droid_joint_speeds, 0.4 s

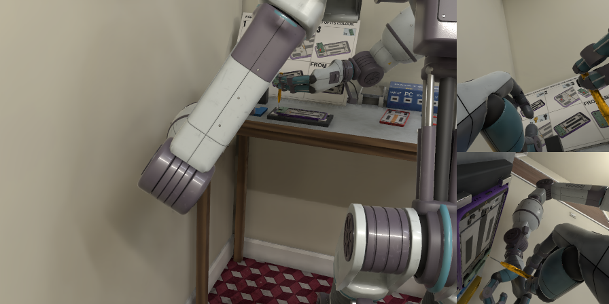R joints 119 10 -134 97 -131 -48 122, 532 287 936, 21 97 -8, -98 21 2, 1, tips 22 45 153, 34 66 154, 10 67 154. L joints 2 29 13 113 -9 15 55, 617 390 903, 88 -31 -36, -41 -11 -91, 3, tips 24 -41 133, 27 -75 135, 9 -54 93. Torso joints 467. Base. Camera -870 237 1254, 92 13 -37, 16 -99 3

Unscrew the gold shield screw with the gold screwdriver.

[-0.36, 0.34, 0.45, 0.38, 0.59, 0.77, -0.77, 1.00, 0.000, 0.000, 0.000, 0.000, 0.000, 0.000, 0.000, 0.000, 0.000, 0.00, 0.00, 0.00, 0.00, 0.00, 0.00, 0.00, 0.97, 0.000, 0.000, 0.000, 0.000, 0.000, 0.000, 0.000, 0.000, 0.000, 0.001, 0.000, 0.000, 0.000]
